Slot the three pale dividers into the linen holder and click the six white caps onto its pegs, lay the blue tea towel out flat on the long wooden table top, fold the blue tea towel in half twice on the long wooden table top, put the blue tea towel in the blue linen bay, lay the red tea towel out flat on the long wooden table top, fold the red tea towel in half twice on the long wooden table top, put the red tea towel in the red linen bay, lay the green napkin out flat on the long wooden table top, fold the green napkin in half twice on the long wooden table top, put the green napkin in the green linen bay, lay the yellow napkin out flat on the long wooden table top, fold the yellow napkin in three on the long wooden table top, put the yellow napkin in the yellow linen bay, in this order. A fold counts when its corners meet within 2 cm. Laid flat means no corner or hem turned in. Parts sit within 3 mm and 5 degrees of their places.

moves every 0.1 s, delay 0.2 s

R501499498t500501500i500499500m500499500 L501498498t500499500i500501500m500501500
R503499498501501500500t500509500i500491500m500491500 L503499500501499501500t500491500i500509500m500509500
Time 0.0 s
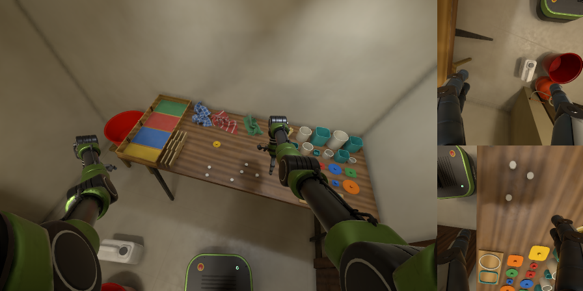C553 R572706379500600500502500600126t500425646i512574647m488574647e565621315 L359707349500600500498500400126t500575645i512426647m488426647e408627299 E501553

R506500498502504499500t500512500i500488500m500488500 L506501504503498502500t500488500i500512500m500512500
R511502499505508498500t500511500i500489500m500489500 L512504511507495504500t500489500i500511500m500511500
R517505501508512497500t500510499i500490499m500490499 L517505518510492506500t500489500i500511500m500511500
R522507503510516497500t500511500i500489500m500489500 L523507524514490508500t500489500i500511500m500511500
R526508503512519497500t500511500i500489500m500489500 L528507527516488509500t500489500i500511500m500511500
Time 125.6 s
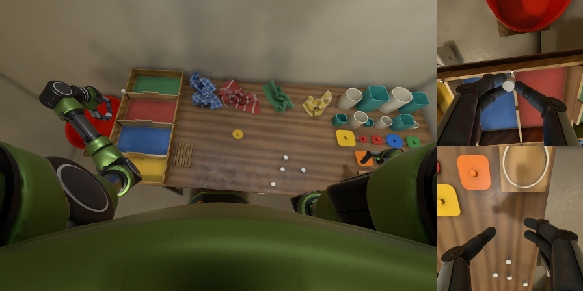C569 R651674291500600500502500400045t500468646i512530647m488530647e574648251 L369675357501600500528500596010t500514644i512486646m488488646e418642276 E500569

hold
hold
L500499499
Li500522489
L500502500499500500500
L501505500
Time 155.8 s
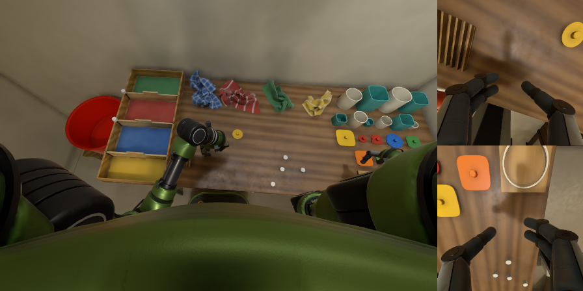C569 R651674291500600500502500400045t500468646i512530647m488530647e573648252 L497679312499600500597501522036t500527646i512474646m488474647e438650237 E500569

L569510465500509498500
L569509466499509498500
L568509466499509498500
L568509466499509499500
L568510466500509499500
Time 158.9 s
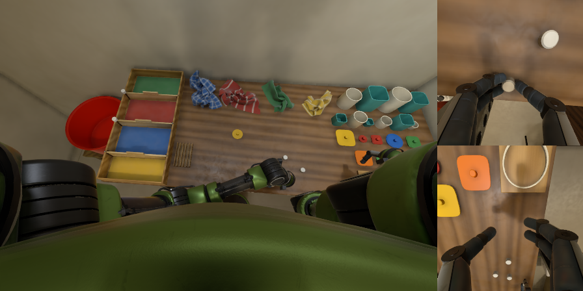C569 R651674291500600500502500400045t500468646i512530647m488530647e573648252 L562702280500600500600500493015t500516646i512485647m488483647e463648253 E500569

hold
Lt500494498m500507498
L498497500
L497492500
L496484500t500493497i500505498
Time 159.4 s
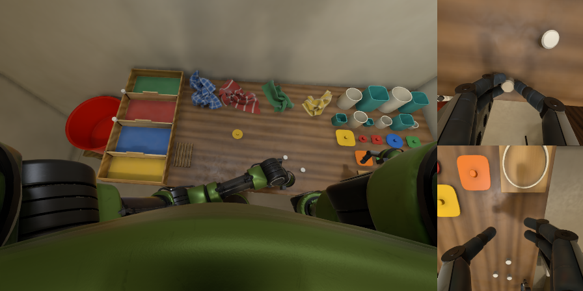C569 R651674291500600500502500400045t500468646i512530647m488530647e573648252 L562702280500600500600500493013t500514645i512485646m488483647e463648253 E500569

L495474499
L490467501
L484464503500499500500
L472466507500497500500m500508497
L460472512500495500500t500493497i500506498
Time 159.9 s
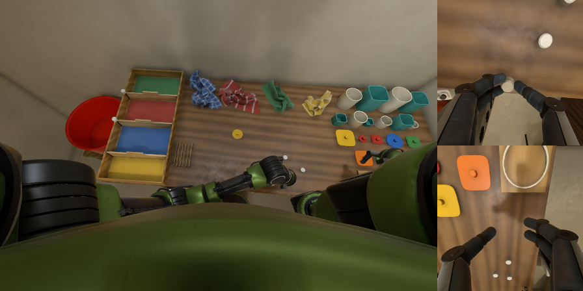C569 R651674291500600500502500400045t500468646i512530647m488530647e573648252 L560694281500600500600500493012t500514645i512485646m488483647e462648253 E500569

L447479516500494500500t500492497m500509497
L438484520500493500500
L433488521500492500500
L430490523500491501500
L429491524500491501500
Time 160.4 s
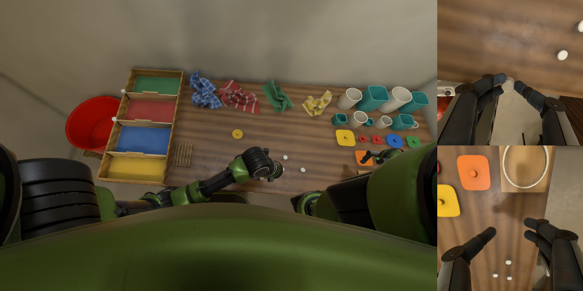C569 R650674291500600500502500400045t500468646i512530647m488530647e573648252 L543685286501600500600499500012t500514645i512485646m488484647e451650250 E500569

L429491525500491501500
L428491525500491501500
L428491525500491501500
L428491524500491501500
L429490523501491501500
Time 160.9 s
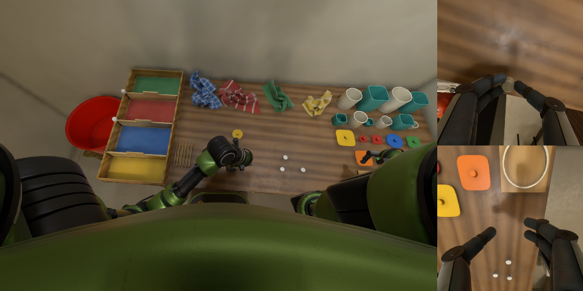C569 R651674291500600500502500400045t500468646i512530647m488530647e573648252 L516681296501600500599499512012t500514645i512485646m488484647e437650241 E500569

L430491523501491501500
L430491523501491501500
L430492524500491501500
L430492525500491501500
L429493525500491501500
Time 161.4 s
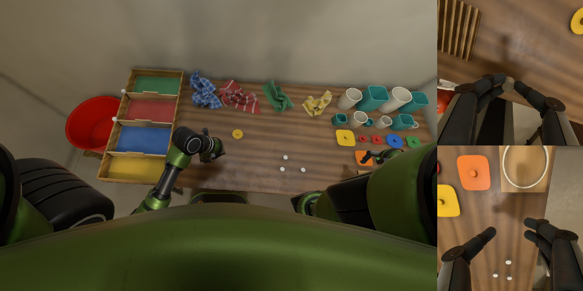C569 R651674291500600500502500400045t500468646i512530647m488530647e573648252 L489678306501600500597499524012t500514645i512486646m488484647e433648229 E500569

L429493524501490501500
L428494521501489501500
L428495517500486501500
L427497514500484501500
L425498511500481501500
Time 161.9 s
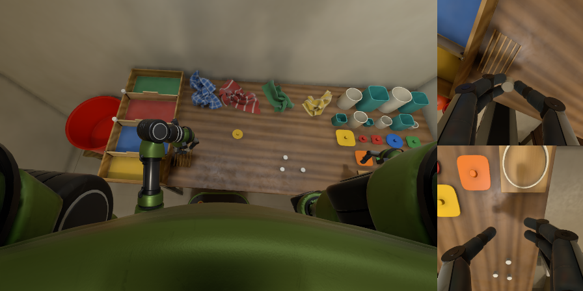C569 R651674291500600500502500400045t500468646i512530647m488530647e573648252 L462675315501600500593499537012t500514645i512486646m488484647e441648227 E500569

L424499510500480501500
L422499509500480501500
L422500509500480501500
L422500509500480501500
L422500508500479501500
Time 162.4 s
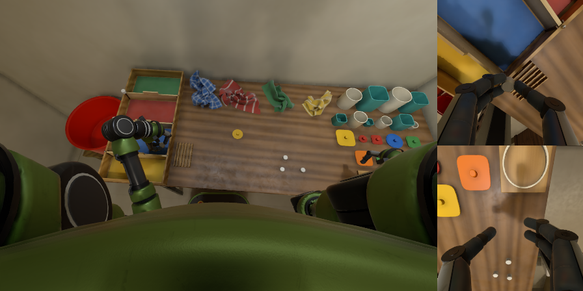C569 R651674291500600500502500400045t500468646i512530647m488530647e573648252 L434674319501600500581499558012t500514645i512486646m488484647e448649233 E500569

L422500506500480501500
L422501502500481501500
L421501497500483501500
L422500492500484501500
L424500489500485501500
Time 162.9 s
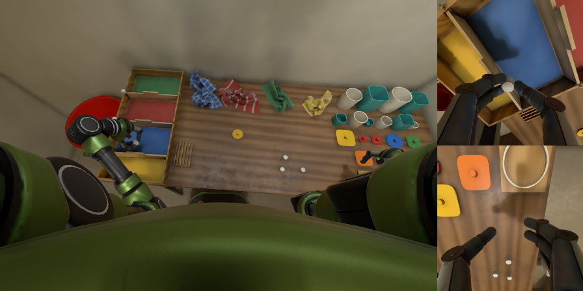C569 R651674291500600500502500400045t500468646i512530647m488530647e573648252 L405674322501600501563499577012t500514645i512486646m488484647e444650245 E500569

L426500487500486501500
L429501486499486501500
L437501487499488501500
L450501489500491501500
L466501493500494501500
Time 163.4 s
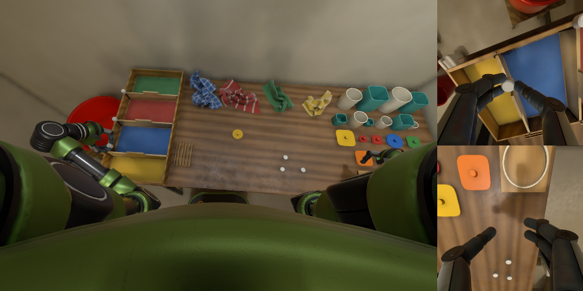C569 R651674291500600500502500400045t500468646i512530647m488530647e573648252 L377675318501600500547499588012t500514645i512486646m488484647e434650253 E500569

L482500495
hold
hold
L499499499
hold
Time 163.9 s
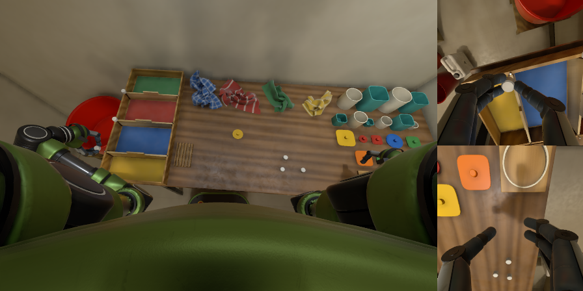C569 R651674291500600500502500400045t500468646i512530647m488530647e574648252 L366675315500600500541500591012t500514645i512486646m488484647e427649256 E500569

hold
L500503499
L501506500499500501500
L501512500
L501516501498500502500
L501520501498500503500
L502520501498500503500
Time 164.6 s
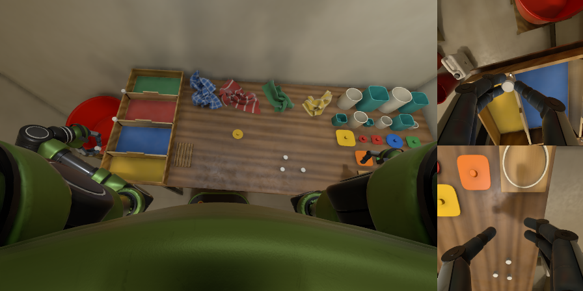C569 R651674291500600500502500400045t500468646i512530647m488530647e573648252 L366677316499600500541501591012t500514645i512486646m488484647e428649256 E500569

L502517501
L501513501499500502500
hold
hold
hold
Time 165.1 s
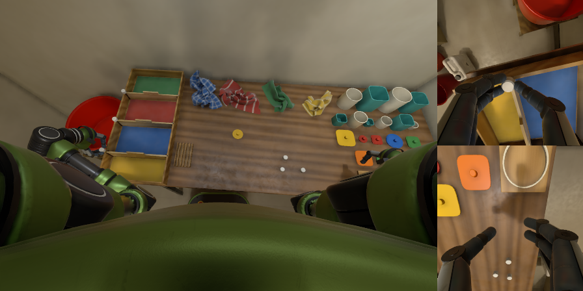C569 R651674291500600500502500400045t500468646i512530647m488530647e573648252 L366684316496600497541504591012t500514645i512486646m488484647e430649255 E500569

Lt500493498i500507497
hold
hold
L500500499
hold
